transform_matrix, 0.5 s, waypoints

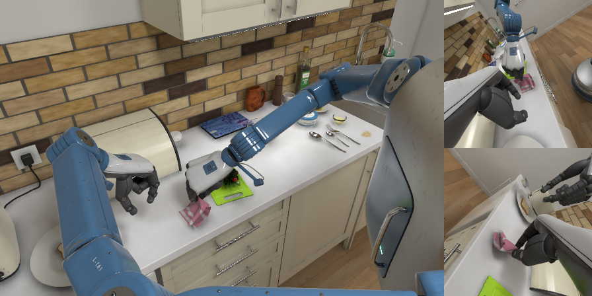R 609 -342 990, 28 -30 -91, 79 61 4, 0, tips 21 62 176, 23 82 178, 10 65 89, -14 61 80, -31 60 72. L 730 -171 1106, 0 -1 -100, 52 86 -1, 20, tips 21 -37 177, 22 -96 178, 9 -62 105, -14 -57 94, -30 -55 85. Camera 370 439 1765, 16 -80 -58, -98 -19 -2
right matrix: -0.545 0.789 0.285 0.609 0.729 0.614 -0.304 -0.342 -0.414 0.042 -0.909 0.990; gripper: 0.000; thumb: 0.021 0.062 0.176; index: 0.023 0.082 0.178; middle: 0.010 0.065 0.089; ring: -0.014 0.061 0.080; little: -0.031 0.060 0.072
left matrix: -0.856 0.518 -0.002 0.730 0.518 0.856 -0.005 -0.171 -0.001 -0.006 -1.000 1.106; gripper: 0.020; thumb: 0.021 -0.037 0.177; index: 0.022 -0.096 0.178; middle: 0.009 -0.062 0.105; ring: -0.014 -0.057 0.094; little: -0.030 -0.055 0.085

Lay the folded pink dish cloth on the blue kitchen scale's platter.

right matrix: -0.525 0.785 0.329 0.608 0.744 0.611 -0.271 -0.344 -0.414 0.103 -0.905 0.981; thumb: 0.026 0.099 0.158; index: 0.030 0.045 0.161; middle: 0.009 0.064 0.090; ring: -0.015 0.061 0.079; little: -0.030 0.059 0.073
left matrix: -0.855 0.518 -0.002 0.730 0.518 0.855 -0.006 -0.171 -0.001 -0.006 -1.000 1.106; thumb: 0.021 -0.037 0.176; index: 0.021 -0.096 0.178; middle: 0.009 -0.061 0.105; little: -0.030 -0.056 0.085
